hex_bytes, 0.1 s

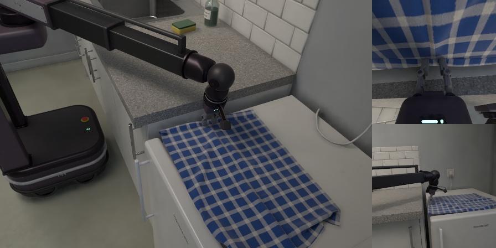R 89 609 699, -7 98 20, -94 0 -34, 20. Camera 1473, 2 66 75, 100 -3 0

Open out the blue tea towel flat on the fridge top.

80A7F78087EC80E804DA6
